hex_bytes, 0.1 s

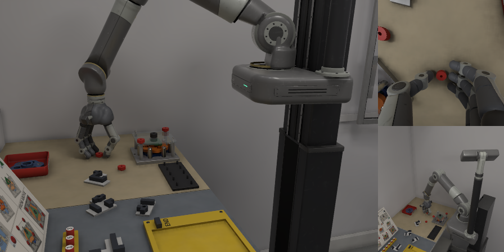R -311 443 1202, 0 100 0, -97 0 23, 35, tips 0 -30 176, 30 27 178, 0 28 179, -30 28 178. Base. Camera 467, 0 28 96, 100 -2 0

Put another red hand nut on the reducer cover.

800800800800800800C888008188008007EC8008007E27FA8007E5800800800800
